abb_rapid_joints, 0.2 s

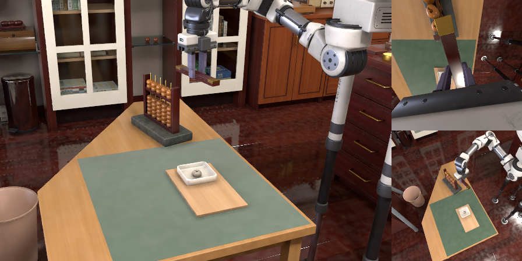R joints 73 108 -77 111 -68 96 -71, 662 -102 247, -1 0 -100, -93 -38 1, 26. Torso joints 530. Base. Camera 977 1166 631, -22 -89 -40, -97 23 3
MoveAbsJ [72.6,108.2,-77.0,110.8,-67.7,95.5,-70.7], vmax, fine, tool0;
g_MoveTo 25.7;
Set_torso [530.0];
Set_base [0.0,0.0,0.0];

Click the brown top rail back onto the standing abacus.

MoveAbsJ [72.2,107.1,-78.9,103.0,-70.2,97.0,-78.4], vmax, fine, tool0;
g_MoveTo 1.5;
Set_base [0.0,-0.2,0.0];
